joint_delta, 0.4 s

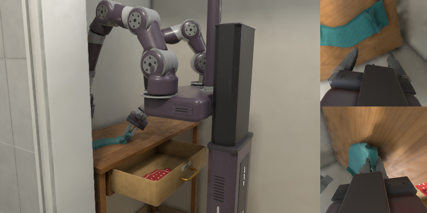R joints -33 24 69 91 1 -39 87, 366 9 829, 48 30 -82, -66 -49 -56, 18. L joints -1 24 39 90 -3 13 145, 497 183 931, 26 1 -97, 62 77 17, 88. Torso joints 762. Base. Camera -426 956 1203, 52 -83 -18, -85 -53 0

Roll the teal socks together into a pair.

R503484500522497509501502 L502295828369539366460504 B500500500
